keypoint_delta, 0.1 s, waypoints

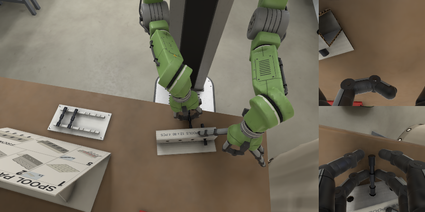R 102 659 306, 26 96 3, 96 -26 6, 20, tips 19 -18 147, 18 18 146, -18 11 145, -18 -11 145. L 231 655 162, -10 98 -16, 95 4 -31, 126, tips 18 99 131, 18 -111 121, -18 22 97, -18 103 128. Base. Camera 692, -1 89 45, 100 1 0

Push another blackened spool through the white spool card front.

R502499478500501497500501496t500500500i500500500m500483492r500517492 L497507502510495498509508497i500517516m500500500 B500500500
